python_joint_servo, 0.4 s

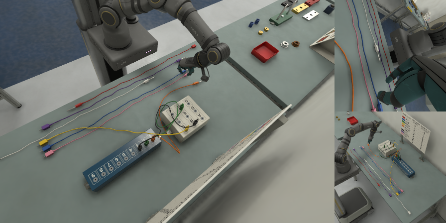R joints -38 56 -43 59 28 114 147, 460 122 131, -9 20 -98, -88 -47 -1, 11, tips 13 22 104, 13 56 105, 5 37 62. Torso joints 578. Base. Camera 804 -329 747, -33 36 -87, 62 78 10
arm.servo_j([-0.657, 0.980, -0.756, 1.032, 0.494, 1.988, 2.567])
arm.gripper.move(0.011)
arm.move_thumb(0.013, 0.022, 0.104)
arm.move_index(0.013, 0.056, 0.105)
arm.move_middle(0.005, 0.037, 0.062)
torso.move(0.578)
base.move(0.000, 0.000, 0.000)

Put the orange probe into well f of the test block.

arm.servo_j([-0.577, 0.975, -0.693, 1.107, 0.753, 1.939, 2.746])
arm.gripper.move(0.012)
